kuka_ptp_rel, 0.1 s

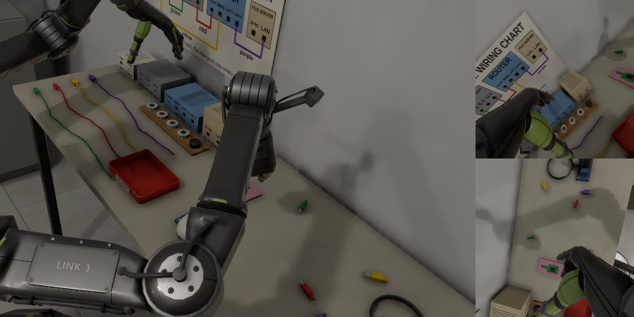R joints 94 39 -66 89 -91 93 -25, 569 -130 186, 37 76 -53, 1 -57 -82, 72, tips 15 -12 123, 16 105 124, 6 44 75, -10 40 66, -22 39 60. L joints 88 40 -42 106 65 -115 47, 483 216 239, 0 0 -100, -100 0 0, 96, tips 15 12 123, 21 -106 124, 4 -106 125, -13 -107 122, -28 -104 102. Torso joints 279. Base. Camera 153 -697 685, 44 67 -60, 87 -47 12

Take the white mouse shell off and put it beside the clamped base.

R: PTP_REL {A1 -0.80, A2 0.03, A3 0.33, A4 -0.19, A5 1.36, A6 0.03, A7 7.67}
R: GRIP(71.8)
